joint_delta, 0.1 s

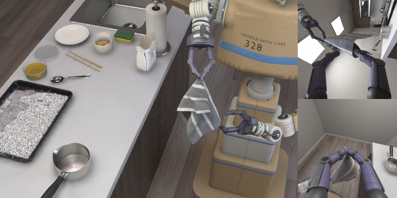R joints 138 44 -93 122 -71 -12 -112, 489 -201 1321, 85 23 -47, 26 -97 0, 0, tips 0 -11 148, 0 4 148. L joints 29 4 -66 70 16 37 34, 431 -108 1069, 39 -77 50, 23 -44 -87, 40, tips 0 29 146, 0 -28 146. Torso joints 553. Camera 1513 -12 2239, -66 -24 -71, -32 95 -2

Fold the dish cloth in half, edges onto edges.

Rt500522489i500473485 L511483502488496491499501t500500500i500500500
